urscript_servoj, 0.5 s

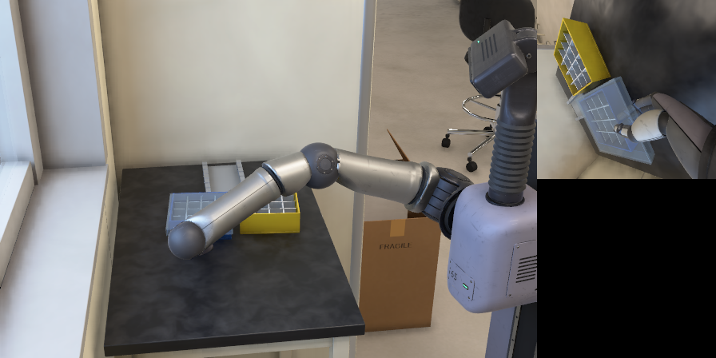R joints 114 13 25 52 -81 -103 -73, 545 -349 59, -14 -98 12, -29 -8 -95, 4, tips 13 33 104, 19 52 105, 5 47 104, -8 36 47. Torso joints 619. Base. Camera 851 1014 845, -29 -85 -44, -95 32 0
servoj([1.9855, 0.2293, 0.4286, 0.9149, -1.4215, -1.7959, -1.2657])
rq_move(243)
set_thumb([0.013, 0.033, 0.104])
set_index([0.019, 0.052, 0.105])
set_middle([0.005, 0.047, 0.104])
set_ring([-0.008, 0.036, 0.047])
set_torso([0.619])
set_base([0.000, 0.000, 0.0000])

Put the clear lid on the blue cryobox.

servoj([1.9862, 0.2307, 0.4299, 0.9158, -1.4208, -1.7959, -1.2666])
rq_move(168)
set_thumb([0.012, 0.021, 0.104])
set_index([0.020, 0.064, 0.105])
set_middle([0.005, 0.057, 0.105])
set_ring([-0.008, 0.034, 0.055])
